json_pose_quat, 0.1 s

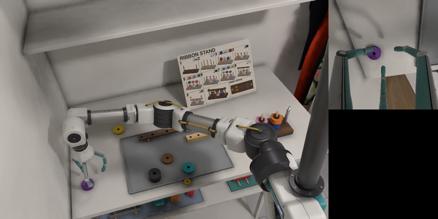R 701 -375 58, -1 1 -100, -84 55 1, 76, tips 0 -44 199, 39 22 199, -39 22 199. Base. Camera 422 380 1133, -5 -71 -70, -99 14 -7
{"arm": {"position": [0.701, -0.375, 0.058], "rotation": [0.002, 0.476, -0.879, -0.005], "gripper": 0.076, "thumb": [0.000, -0.044, 0.199], "index": [0.039, 0.022, 0.199], "middle": [-0.039, 0.022, 0.199]}, "base": [0.000, 0.000, 0.000]}

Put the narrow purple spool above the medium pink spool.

{"arm": {"position": [0.732, -0.369, 0.041], "rotation": [0.000, 0.439, -0.899, -0.002], "thumb": [0.000, -0.044, 0.200]}}
